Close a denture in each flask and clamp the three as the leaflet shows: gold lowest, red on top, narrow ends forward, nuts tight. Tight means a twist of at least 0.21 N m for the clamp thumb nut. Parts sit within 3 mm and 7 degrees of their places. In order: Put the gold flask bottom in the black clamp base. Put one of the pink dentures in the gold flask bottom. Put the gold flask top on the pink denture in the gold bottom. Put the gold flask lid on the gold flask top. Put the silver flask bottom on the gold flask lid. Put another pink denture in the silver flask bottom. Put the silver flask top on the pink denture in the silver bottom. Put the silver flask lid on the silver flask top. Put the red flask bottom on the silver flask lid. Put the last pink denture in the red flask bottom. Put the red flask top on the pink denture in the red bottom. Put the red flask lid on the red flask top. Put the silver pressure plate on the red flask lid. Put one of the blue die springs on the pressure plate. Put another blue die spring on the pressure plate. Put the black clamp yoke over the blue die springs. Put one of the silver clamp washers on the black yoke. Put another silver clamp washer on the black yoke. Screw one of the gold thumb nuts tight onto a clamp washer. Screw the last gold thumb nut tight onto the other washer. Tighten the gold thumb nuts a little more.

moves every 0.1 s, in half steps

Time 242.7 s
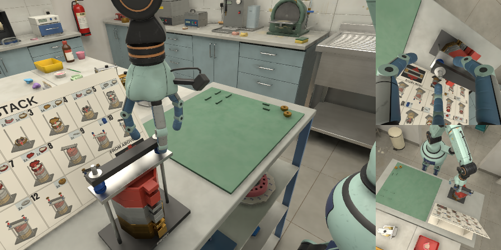C532 R480564349499600500434499425097t500438650i545526651m451528652e564479355

Rt500480496i525514495m478513495
Ri514508496
hold
R500496498t500505500i497498499m504497499
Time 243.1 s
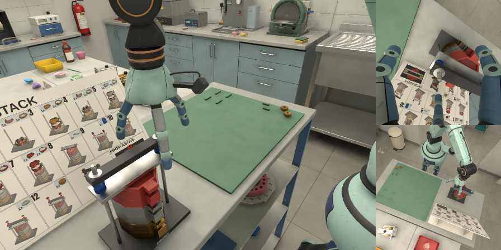C532 R480564348499600500434499425142t500419647i569540648m431540647e564479355

R498486498t500517500i490494499m509494499
R498470500t500515500i491495499m510494499
R500446502i492495499m509495500
R507430507t500503500i490495500m511494500
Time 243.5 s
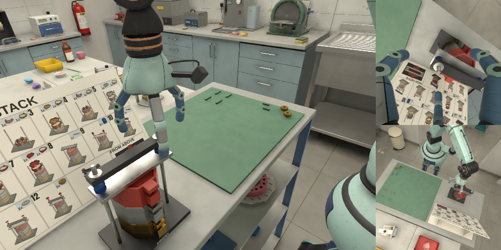C532 R480557348499600500434499425119t500435647i560534647m441534646e566478355

R523428525t500503500i490494500m511494500
R539438543500496498500t500504500i490494500m510494500
R557468560500494498500t500506500i490494500m510494500
R570498571500494500500t500507500i490494500m511494500
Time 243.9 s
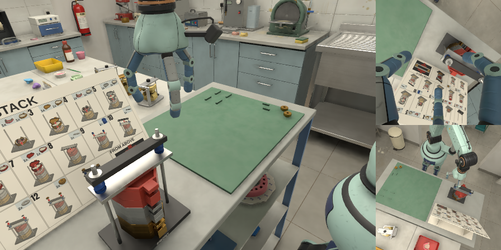C532 R488545357499600500436500424098t500439647i548528647m453527647e575473358

R573516576500494500500t500508500i490494500m510494500
R569526575500492498500t500509500i490494500m510494500
R570532573500492498500t500509500i490494500m510494500
R572534569502494498500t500508500i489494500m510494500
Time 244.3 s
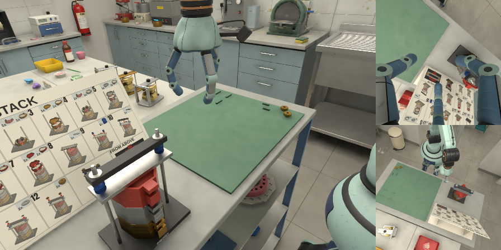C532 R504550373499600499440499420073t500449647i536521647m465520647e588469361

R570536569502494498500t500511500i489494500m511494500
R570538571500494500500t500512500i490494500m506497500
R570538571500494500500t500512500i495497500m505498500
R570536569502494498500t500512500i496498500m503498500
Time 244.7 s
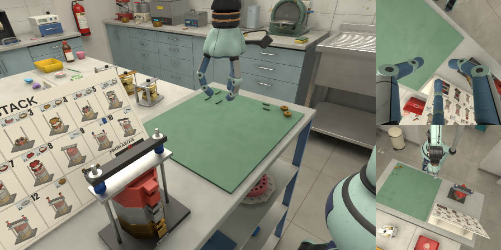C532 R519559388499600499444498417048t500463647i525514647m474515647e597467361

R570536571502494498500t500502499i496498499m504498499
R568534573502492498500t500504498i492495497m509495497
R566532573502492498500t500502499i498499499m502499499
R568534573502494498500t500507500i496498499m504498499
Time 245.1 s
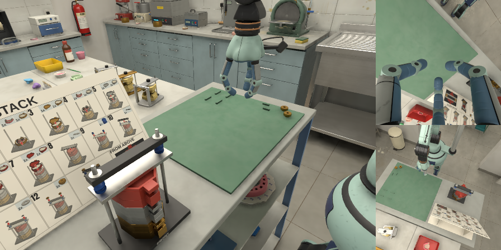C532 R534566404499600499448499414035t500469645i520511645m480512645e600467360

R570536571502494498500t500506499i497498499m503498499
R570538573502494498500t500500501i503502501m497501501
R566536571502494498500t500500501m496502502
R566536571502494498500i505503502
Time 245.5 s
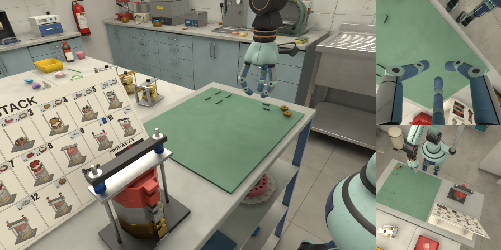C532 R549574420500600499452499412035t500472646i521512646m479512646e598468363

R566536571502494498500
R568536571502492498500m499501500
R570538571502492498500
R568538571502494498500
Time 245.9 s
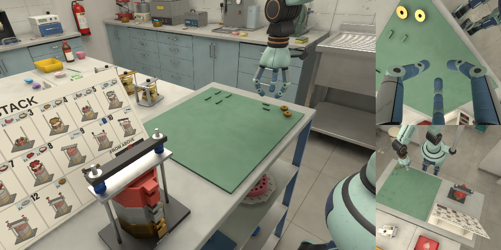C532 R564582435500600499457499410037t500473647i523513647m477513647e596469371

R570538573502494498500
R570538573502494498500
R569542575502494498500
R564544568500494498500
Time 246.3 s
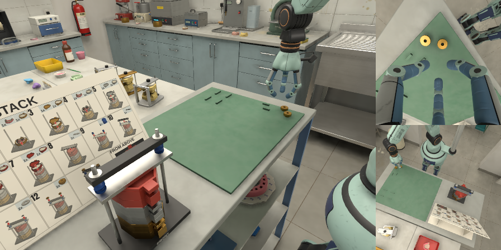C532 R578590449500600499461499408038t500473647i523513647m477514646e595474385

R548550550502496500500
R529552530502496500500
R512544514502498498500
R503530506
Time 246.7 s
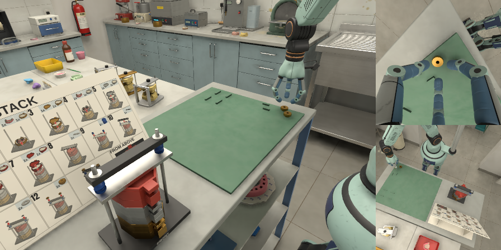C532 R587600458500600499464499407038t500473647i523513647m477514646e596479396

R500514502
hold
R500502500
hold
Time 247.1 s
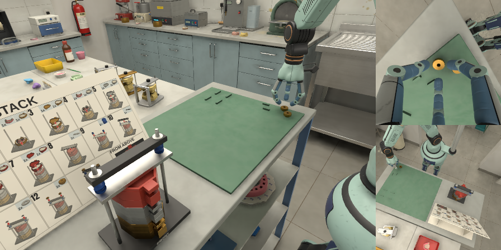C532 R587603458500600500464500407038t500473647i523513647m477514646e595479397

R500502500
R500512500
R498524500
R498528500
